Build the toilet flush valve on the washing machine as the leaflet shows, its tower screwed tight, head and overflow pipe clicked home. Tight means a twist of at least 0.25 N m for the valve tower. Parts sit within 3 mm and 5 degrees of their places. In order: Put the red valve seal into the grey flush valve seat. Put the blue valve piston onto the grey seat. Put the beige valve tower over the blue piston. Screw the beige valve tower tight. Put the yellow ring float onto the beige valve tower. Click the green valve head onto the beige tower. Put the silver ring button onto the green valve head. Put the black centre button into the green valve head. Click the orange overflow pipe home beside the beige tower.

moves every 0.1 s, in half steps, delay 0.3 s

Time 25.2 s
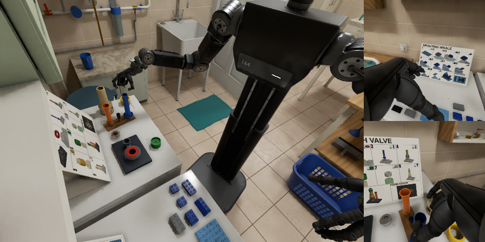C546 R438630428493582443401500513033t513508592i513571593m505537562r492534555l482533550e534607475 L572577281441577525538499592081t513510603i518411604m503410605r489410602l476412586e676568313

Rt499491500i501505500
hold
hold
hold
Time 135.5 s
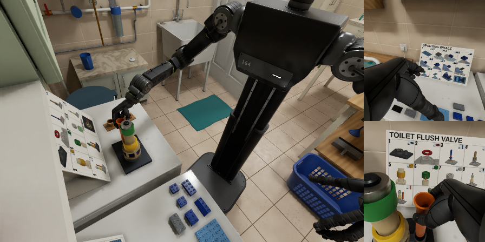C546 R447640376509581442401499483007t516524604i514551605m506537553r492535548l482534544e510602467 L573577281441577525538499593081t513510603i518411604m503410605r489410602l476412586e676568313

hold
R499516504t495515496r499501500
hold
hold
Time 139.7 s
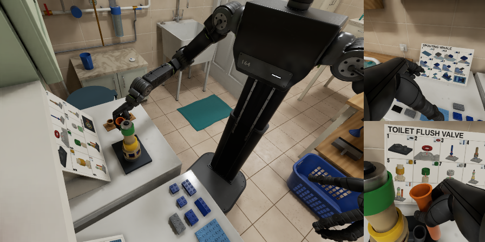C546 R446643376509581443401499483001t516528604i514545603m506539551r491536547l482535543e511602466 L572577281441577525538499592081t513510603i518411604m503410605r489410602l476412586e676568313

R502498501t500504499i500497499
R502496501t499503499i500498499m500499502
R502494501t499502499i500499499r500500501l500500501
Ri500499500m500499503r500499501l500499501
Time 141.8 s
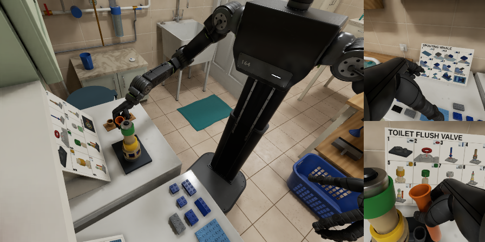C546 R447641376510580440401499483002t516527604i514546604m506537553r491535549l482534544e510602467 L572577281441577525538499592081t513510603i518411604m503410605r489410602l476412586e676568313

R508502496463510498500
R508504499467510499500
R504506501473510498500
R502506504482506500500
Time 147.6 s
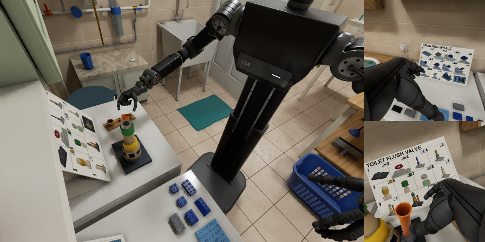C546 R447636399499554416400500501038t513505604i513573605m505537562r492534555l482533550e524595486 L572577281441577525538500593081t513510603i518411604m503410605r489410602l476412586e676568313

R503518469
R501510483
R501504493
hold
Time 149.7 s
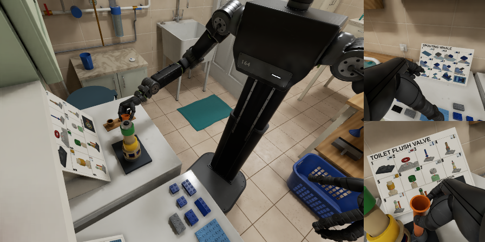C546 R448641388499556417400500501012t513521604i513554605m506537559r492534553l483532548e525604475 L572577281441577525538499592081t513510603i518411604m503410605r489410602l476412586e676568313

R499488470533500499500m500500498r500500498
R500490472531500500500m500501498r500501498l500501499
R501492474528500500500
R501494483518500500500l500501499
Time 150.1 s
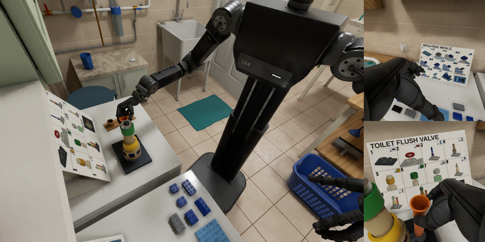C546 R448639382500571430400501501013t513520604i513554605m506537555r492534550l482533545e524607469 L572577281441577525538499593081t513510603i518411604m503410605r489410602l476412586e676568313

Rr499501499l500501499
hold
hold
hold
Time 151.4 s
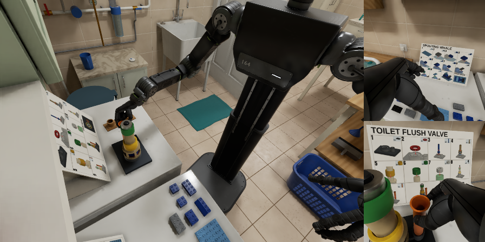C546 R448642378500581442400501501013t513520604i513554605m506538554r491535548l482534544e521609461 L572577281441577525538499592081t513510603i518411604m503410605r489410602l476412586e676568313

Rt500510498i501490497
R502506501t500511497i502488496m500500499r500501499l500501499
Rt500513497i502487496
Rt500514496i502485495
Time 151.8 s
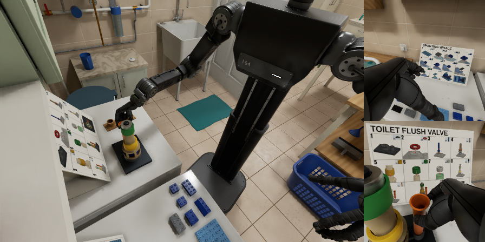C546 R448643378500581441400500501012t514521604i513554605m506538553r491536547l482535543e521610461 L573577281441577525538499592081t513510603i518411604m503410605r489410602l476412586e676568313

R502502501t500515496
R502494501
R502490501i503484495
hold
Rt501510498i502488497
Rt502511497i502487496
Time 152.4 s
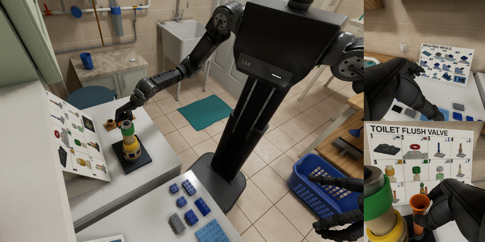C546 R448642378500581442400501501012t513522604i513554605m506538553r491536547l482535543e521610461 L572577281441577525538499592081t513510603i518411604m503410605r489410602l476412586e676568313

Rt502514496i502486495
Rt502515496i502484494
Rt501509498i501490497
Rt500501500i500499500
R503498503t500499500i500501500
Rt500498500i500501500
Rt501498500i501501500
Rt501497500i501502500
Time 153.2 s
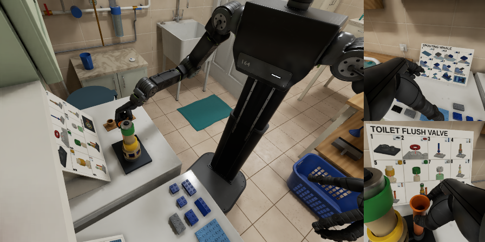C546 R448642378500581442400501501014t512520604i512555606m506538553r491536547l482535543e521610461 L572577281441577525538499592081t513510603i518411604m503410605r489410602l476412586e676568313

R500494503t500493500i500509500m500499503r500499502l500499502
R500482506t500488500i500514499m500500505r500498503
R498464514497500500500t500491500m500500505r500497504l501498504
R492448528492500501500i500506500m500500505r500499505l500500503
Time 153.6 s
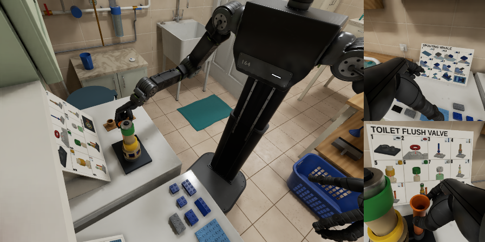C546 R448642378500581442400501501018t513518604i513558606m506538553r491536547l482535543e521610461 L573577281441577525538499592081t513510603i518411604m503410605r489410602l476412586e676568313

R492438543484498500500t500499500i500501500m499499504l500500503
R498436558479498500500m499499503r500501503l500500502
R504444566477498502500m500500502r500500502
R508456559480500502500
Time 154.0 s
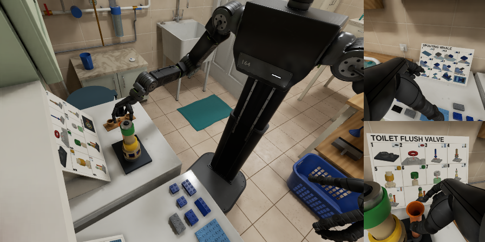C546 R447635381500579439400501501034t513508604i513571605m506537560r491534553l482534547e520608464 L573577281441577525538499592081t513510603i518411604m503410605r489410602l476412586e676568313

R508472543487500500500l501500501
R505486522
R502494510
Rl500499501
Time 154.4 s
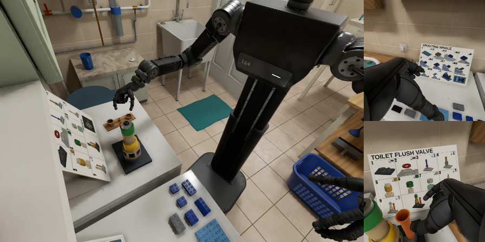C546 R448625392500571430400500500033t513508604i513570605m505537562r491534555l482534549e523603476 L573577281441577525538499592081t513510603i518411604m503410605r489410602l476412586e676568313

R502500501499500502500
hold
hold
R500498503
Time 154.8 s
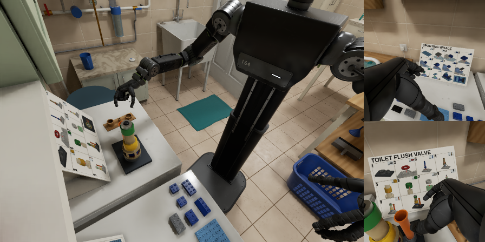C546 R448624393500570429400500500033t513508604i513570605m505537562r491534555l482533550e524601479 L572577281441577525538499592081t513510603i518411604m503410605r489410602l476412586e676568313

R499498510t500496500i500504500
R501498530t500491500i500510500
R502500557t500486500i500514500
R503500581
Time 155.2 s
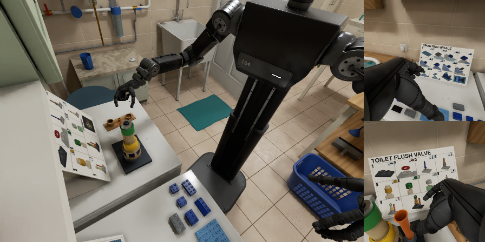C546 R448624393500570428400500500034t513507604i513571605m505537562r491534555l482533550e524601479 L572577281441577525538499592081t513510603i518411604m503410605r489410602l476412586e676568313

R502500591e517444567
R501498579e514446558
R502500557e508460540
R501500530e505480519
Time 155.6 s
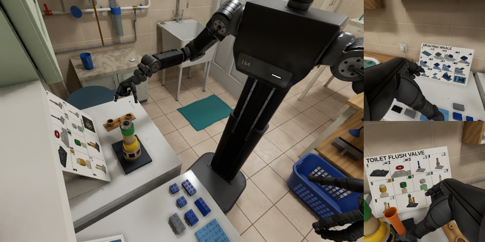C546 R448624404500570428400500500055t513494604i513585605m505537562r491534555l482533550e527597485 L572577281441577525538499592081t513510603i518411604m503410605r489410602l476412586e676568313

Re502492507
hold
hold
hold
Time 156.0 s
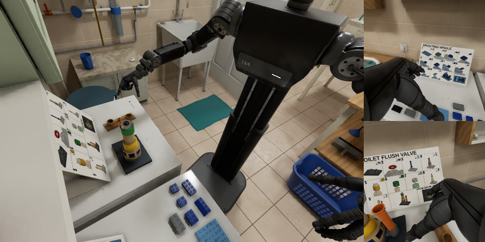C546 R448624413500570428400500500055t513493604i513585605m505537562r491534555l482533550e529589494 L572577281441577525538499592081t513510603i518411604m503410605r489410602l476412586e676568313

hold
hold
hold
hold
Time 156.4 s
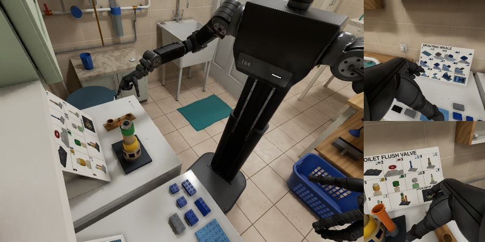C546 R448624413500570428400500500055t513493604i513585605m505537562r491534555l482533550e529589494 L572577281441577525538499592081t513510603i518411604m503410605r489410602l476412586e676568313

hold
hold
hold
hold
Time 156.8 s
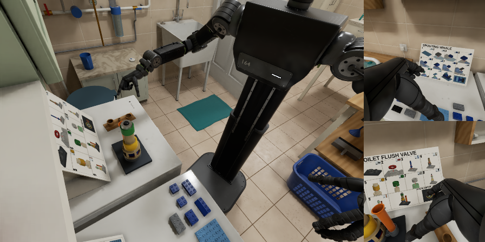C546 R448624413500570428400500500055t513493604i513585605m505537562r491534555l482533550e529589494 L572577281441577525538499592081t513510603i518411604m503410605r489410602l476412586e676568313

done
